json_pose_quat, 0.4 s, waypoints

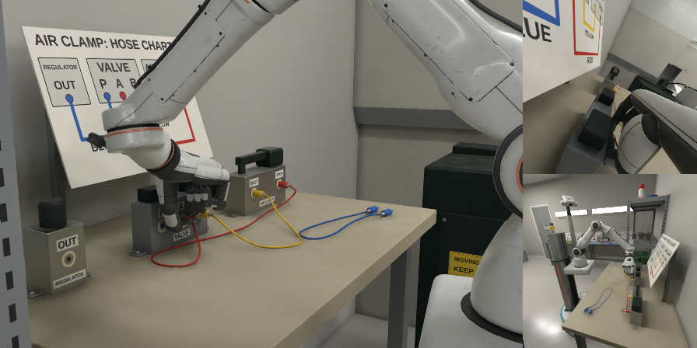R 647 -240 42, 11 -29 -95, -23 -94 26, 1, tips 23 49 154, 26 79 156, 9 64 89, -15 61 80, -31 59 72. Base. Camera 146 676 338, 35 -92 -19, -93 -36 0
{"arm": {"position": [0.647, -0.240, 0.042], "rotation": [0.140, 0.981, -0.109, 0.073], "gripper": 0.001, "thumb": [0.023, 0.049, 0.154], "index": [0.026, 0.079, 0.156], "middle": [0.009, 0.064, 0.089], "ring": [-0.015, 0.061, 0.080], "little": [-0.031, 0.059, 0.072]}, "base": [0.000, 0.000, 0.000]}

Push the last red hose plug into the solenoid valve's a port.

{"arm": {"position": [0.643, -0.240, 0.042], "rotation": [0.140, 0.981, -0.110, 0.072], "gripper": 0.003, "thumb": [0.023, 0.048, 0.154], "index": [0.026, 0.080, 0.156], "ring": [-0.015, 0.061, 0.079], "little": [-0.030, 0.059, 0.072]}}
